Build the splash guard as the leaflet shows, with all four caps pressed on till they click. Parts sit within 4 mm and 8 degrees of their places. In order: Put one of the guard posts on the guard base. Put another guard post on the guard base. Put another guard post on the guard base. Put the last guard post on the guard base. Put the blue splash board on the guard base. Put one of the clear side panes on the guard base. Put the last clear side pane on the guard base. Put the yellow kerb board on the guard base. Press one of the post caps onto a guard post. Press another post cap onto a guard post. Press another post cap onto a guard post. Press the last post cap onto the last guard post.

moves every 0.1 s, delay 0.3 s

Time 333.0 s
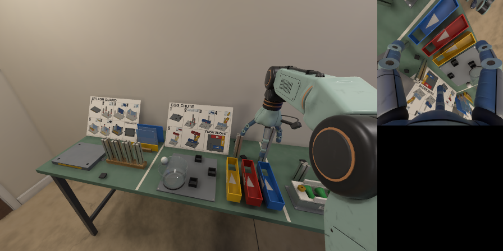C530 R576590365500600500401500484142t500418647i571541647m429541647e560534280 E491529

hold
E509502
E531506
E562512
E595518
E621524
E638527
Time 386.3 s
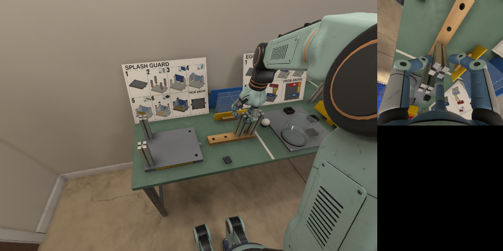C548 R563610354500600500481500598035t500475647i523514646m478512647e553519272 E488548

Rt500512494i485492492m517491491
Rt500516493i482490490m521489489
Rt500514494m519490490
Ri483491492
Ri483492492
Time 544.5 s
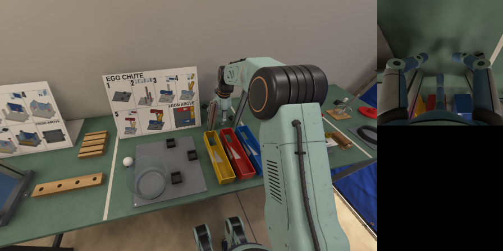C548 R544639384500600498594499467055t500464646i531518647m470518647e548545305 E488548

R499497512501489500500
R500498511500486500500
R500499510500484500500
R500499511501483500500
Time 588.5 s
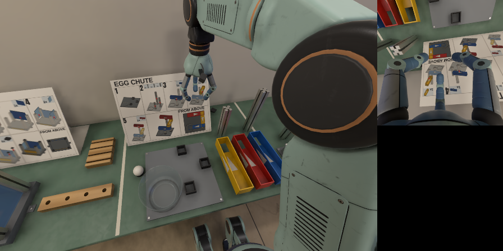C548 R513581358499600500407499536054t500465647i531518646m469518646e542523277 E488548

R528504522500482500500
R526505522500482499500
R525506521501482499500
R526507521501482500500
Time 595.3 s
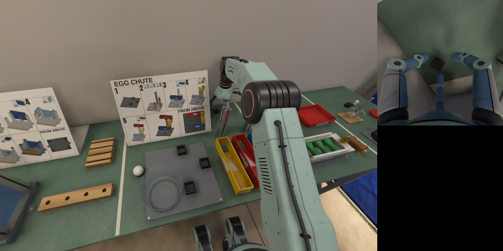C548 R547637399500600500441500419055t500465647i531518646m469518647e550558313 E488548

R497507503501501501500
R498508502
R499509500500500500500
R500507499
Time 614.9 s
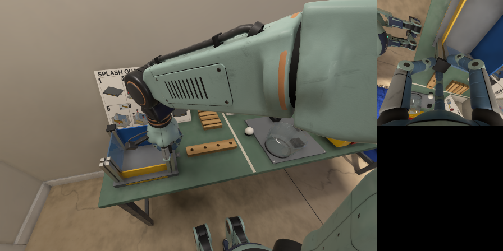C548 R485603309502600504486497599026t500482645i522511646m481508645e547512253 E488548

hold
R500499500
R500499500
hold
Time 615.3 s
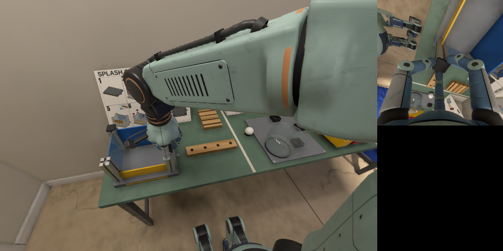C548 R485602309502600503486497599026t500482645i522511646m480508646e547512253 E488548

hold
Rt500505498i489494495m512496495
Rt500503498i491496496m509497496
Rt500502499i493497497m508498497
Rt500501499i494498498m506499498
Rt500499500i497499499m503501499
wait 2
Rm504500499
Rt500502500i494498498m506499498
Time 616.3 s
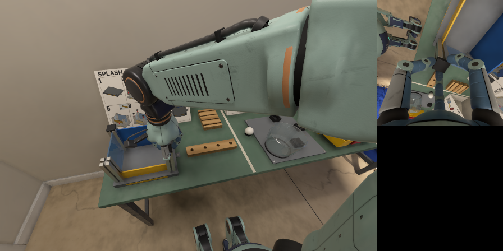C548 R485602309502600503486497599029t500480645i523511646m480509646e547512253 E488548

R500501500t500507497i487494495m513495494
R500502500t500513495i480490491m520491490
R500503500t500513494i479489489m521490489
R500504500i479490489
R500504500m521491489
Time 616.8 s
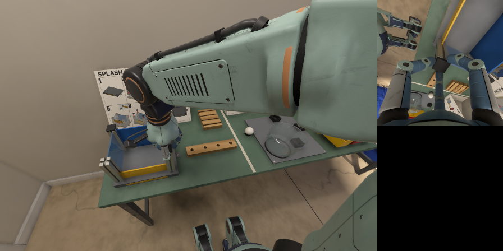C548 R485602309502600503486497599027t500482645i522511646m480509646e547512253 E488548

R500504500
R501505499
R501507500m521492489
R500508500
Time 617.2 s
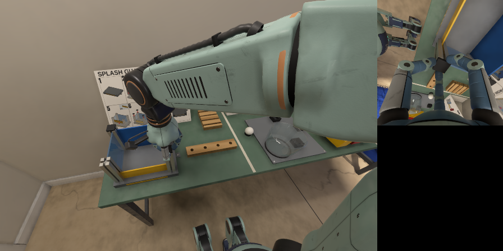C548 R485604309502600503486497599025t500483644i521510645m481508645e546512253 E488548

R500510500
R500511500
R500512500
hold
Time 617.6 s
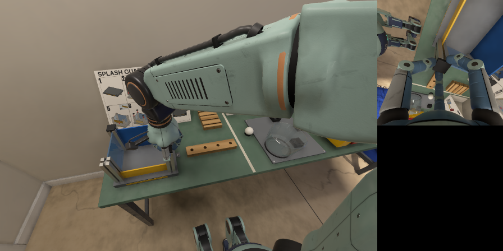C548 R485604309501600504486496599024t500484644i521510645m481508645e546512254 E488548

hold
R500511501
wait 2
R500510500t500509496i481491492m519492491
R499508500t500508497i483492493m517493493
R499505500t500507498i485493494m516494494
R500502500t500506498i485494495m515494495
R500501500i486494495m515494494
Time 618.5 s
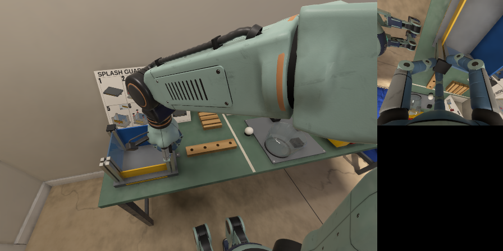C548 R485604309501600504486496599024t500484643i521510644m481508644e546513254 E488548

R500501501m514494494
Rt500506498m514495494
Ri487494494
R500501500i487494495
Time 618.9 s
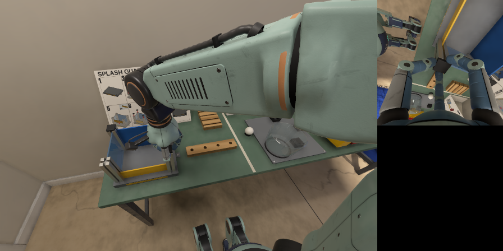C548 R485604309502600504486497599025t500483644i521510645m481508645e547512253 E488548

hold
Rt500504498i490496496m510496496
Rt500501499i496498499m503499499
Rt500499500i501500500m499501500
Rt500497500i503502500m498502500
Rt500495500i504503500m496503500
Rt500484501i511508500m490508500
Ri508507501m491507501
Ri504504501
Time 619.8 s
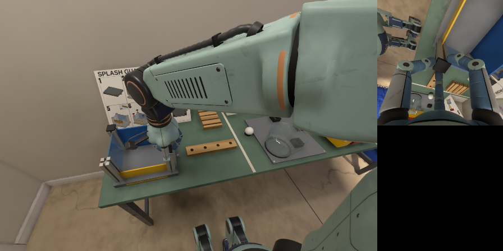C548 R485604309502600503486497599030t500480645i524511646m478509646e546512253 E488548

Rt500497501
Rt500499501m499501500
Rm500501500
hold
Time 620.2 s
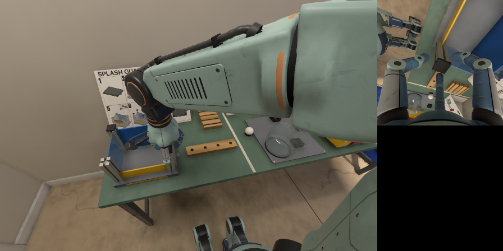C548 R485604309502600503486497599054t500465646i531518647m469517646e546513253 E488548

hold
R500496500
R500490500
R502484500
R503479501499499500500
R505477502499497500500
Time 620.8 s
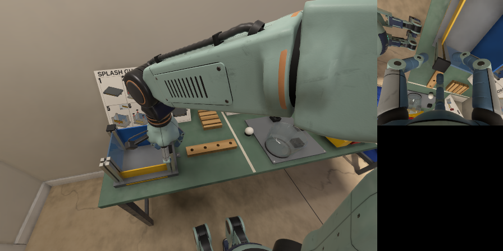C548 R485602309502600503486497599054t500465647i531518647m470517646e547512253 E488548

R507478503499496501500
R507479503498496501500
R506479504498496500500
R505483504499496500500
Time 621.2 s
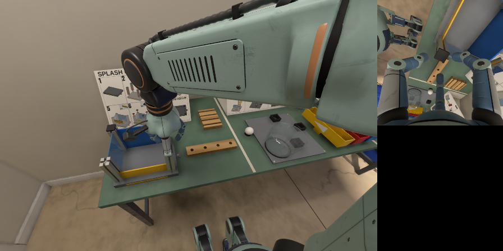C548 R487592309501600502483498598054t500465647i531518647m470517646e550512251 E488548

R504488502
R503494501499499500500
hold
hold
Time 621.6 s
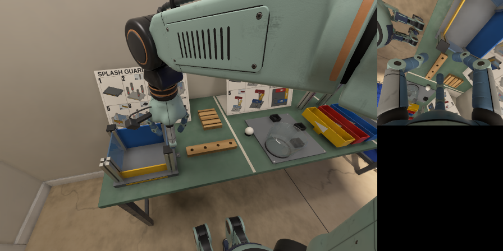C548 R490585311500600501478499597054t500465647i531518647m470517646e551511250 E488548

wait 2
B500499500
B500497500
B501495500
B501493500
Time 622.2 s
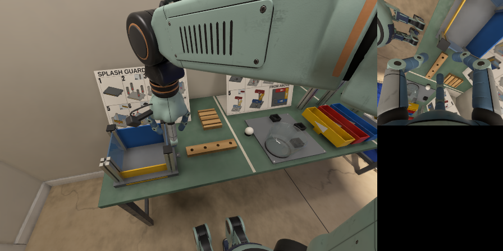C548 R490584311500600500477500597054t500465647i531518647m470517646e551511250 E488548

B501491500
B502489500
B502487500
B502485500
